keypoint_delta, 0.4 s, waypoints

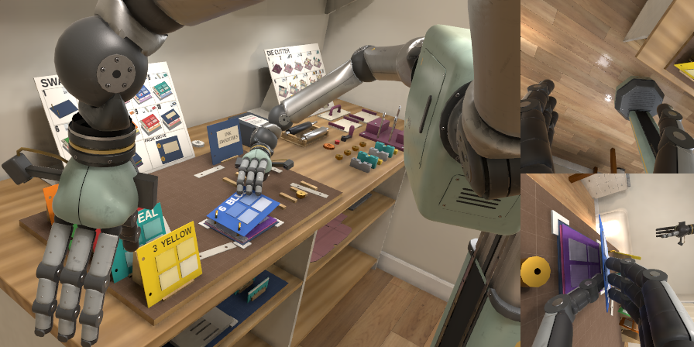R 52 537 1019, -12 23 -96, -17 -96 -21, 0, tips 0 -10 145, 23 7 146, 0 7 147, -23 6 146. L -122 341 409, 0 100 0, 16 0 99, 126, tips 0 76 145, 23 -74 147, 0 -74 147, -23 -74 147. Base. Camera 610, 6 43 90, 99 -14 0

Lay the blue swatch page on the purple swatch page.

R496492494510540517507533507t500498500i500503500m500503500r500503500 L500500500500500501500500501 B500500500
